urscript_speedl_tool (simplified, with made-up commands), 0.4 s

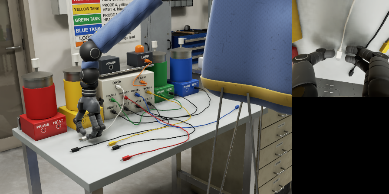R -266 561 1332, -10 99 -8, 77 2 -64, 27, tips 0 -25 158, 15 24 160, -15 24 160. Base. Camera 575, -1 28 96, 100 3 0

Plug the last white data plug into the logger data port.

speedl(in_tool([0.001, 0.000, 0.011, 0.00, -0.01, -0.01]), a=5)
rq_move(208)
set_thumb([0.000, 0.000, 0.000])
set_index([0.000, 0.000, 0.000])
set_middle([0.000, 0.000, 0.000])
set_base([0.000, 0.000, 0.000])
